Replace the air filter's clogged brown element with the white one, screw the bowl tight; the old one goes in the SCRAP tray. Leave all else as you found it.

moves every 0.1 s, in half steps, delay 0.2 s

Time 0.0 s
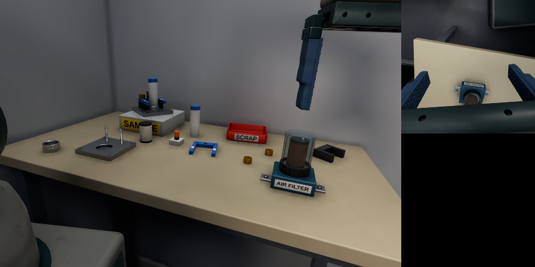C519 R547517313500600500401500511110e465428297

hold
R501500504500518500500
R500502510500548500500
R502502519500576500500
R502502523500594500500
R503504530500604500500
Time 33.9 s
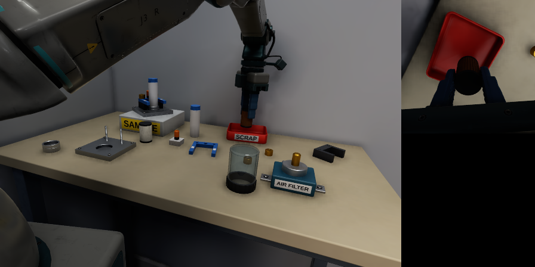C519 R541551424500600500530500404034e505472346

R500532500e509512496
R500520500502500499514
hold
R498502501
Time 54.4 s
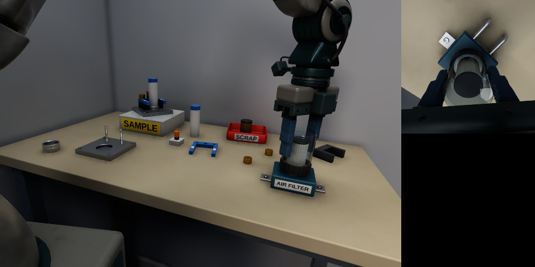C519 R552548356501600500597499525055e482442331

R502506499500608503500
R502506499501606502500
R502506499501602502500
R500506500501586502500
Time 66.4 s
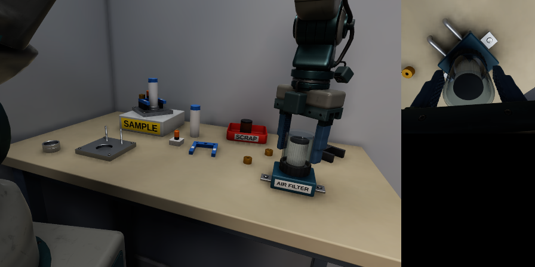C519 R552549356500600500561500421067e504447297

R500500500
hold
R500500500500500500460
R500500500500504500460
R500500500500512500460
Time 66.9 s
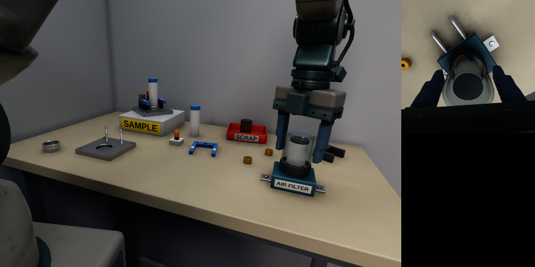C519 R552549356500600500562500422062e504447296

R500500500500536500490
R500500500500560500490
R500500500500582500490
R498500501500598500500
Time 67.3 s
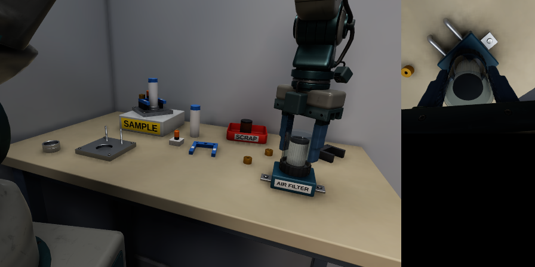C519 R552549356500600500540500408055e503446298

R498500501500606500500
R498500501500606500500
R498500501500606500500
R500500503500606500500
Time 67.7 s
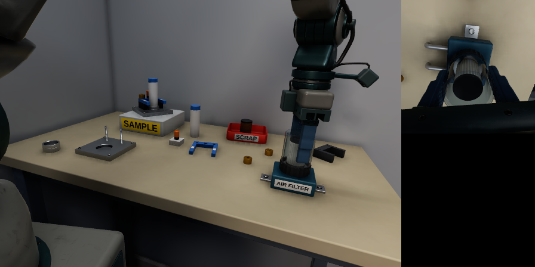C519 R552549356500600500465500406055e498443304

R500500503500606500500
R500500503502606499500
R501500504502606499500e488496517
R501500504500606500500
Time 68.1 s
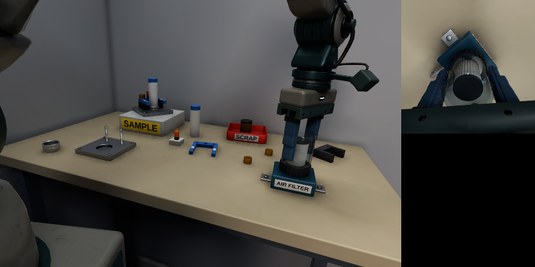C519 R552549355500600500408500460055e495442310

R502500503500606500500
R502500503500606500500
R502500503500606500500
R504500505500606500500
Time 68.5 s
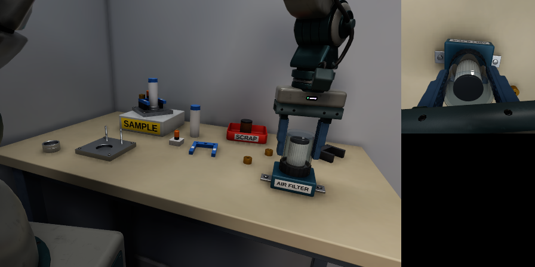C519 R552549355500600500408500539055e492441314

R504500505500606500500
R505500504500606500500
R505500504500604500500
R504500502500604500500
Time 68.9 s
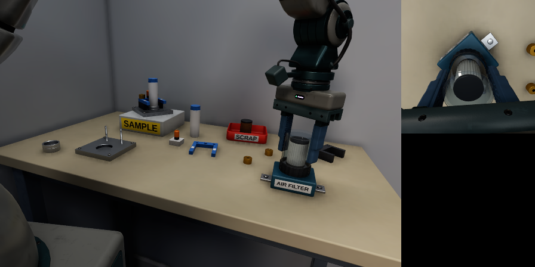C519 R552549356500600500473500596055e489441319

R504500502500606500500
R504500502498606501500
R504500502498606501500
R506500501498606501500e492504519
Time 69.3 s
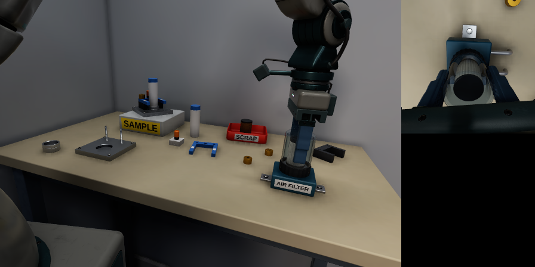C519 R552550356500600500542500591055e485441325

R504500499498606501500
R504500499498606501500
R504500499500606503500
R503500500500604503500
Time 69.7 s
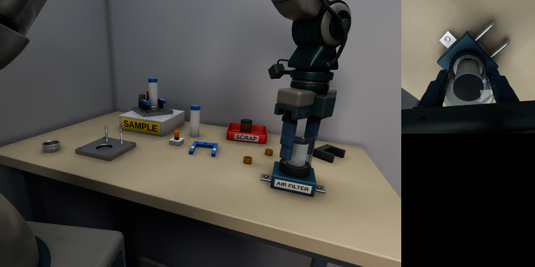C519 R552550356501600500597499523055e483442329

R502500499500596503500
R502500499500584503500
R502500499500568503500
R502500499500556503500
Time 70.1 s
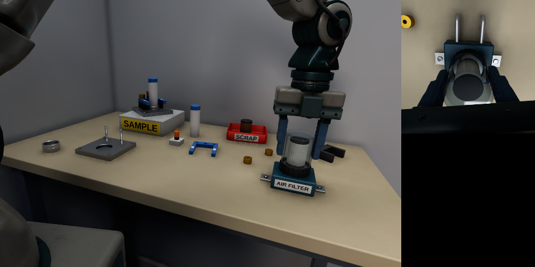C519 R552550356501600500593499463055e480444335

R502500499501546502500
R502500499501538502500
R502500499501530502500
R502500499500524503500
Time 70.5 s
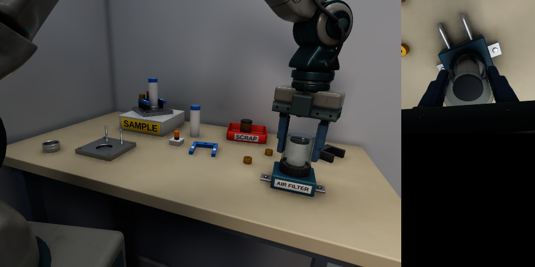C519 R552549356501600500574499433055e478445338

hold
R499500498
hold
R499500498501508502500
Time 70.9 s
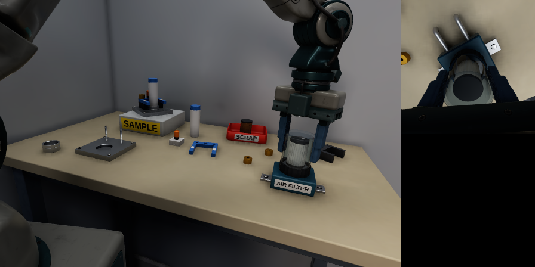C519 R552549356501600500570499428055e478445338

R499500498501508502519
hold
hold
hold
R501498502
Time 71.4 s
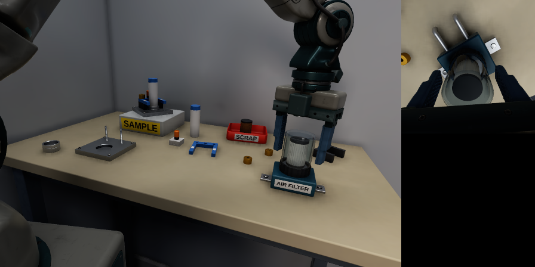C519 R552549355500600500568500427074e478445338

R500484500
R500464500
R500440500
R499424498500500500536
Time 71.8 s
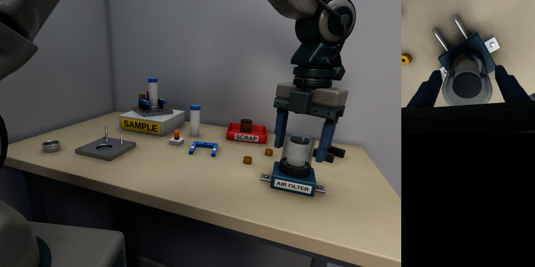C519 R553544356500600500567500426074e477444337

R499418498
R500422500
R500438500
R500460500
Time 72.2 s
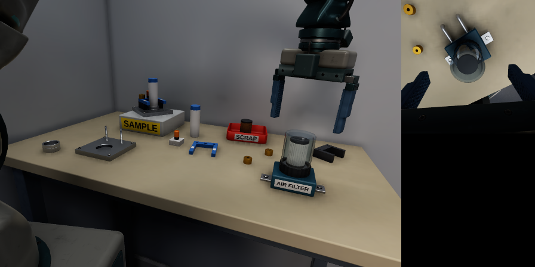C519 R552529356500600501567500426110e473439332

R498480501
hold
hold
hold
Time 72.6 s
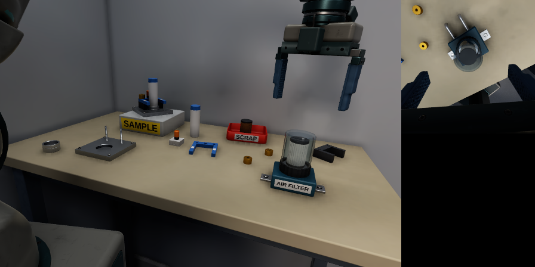C519 R552523356500600500567500426110e471438331

hold
hold
hold
hold
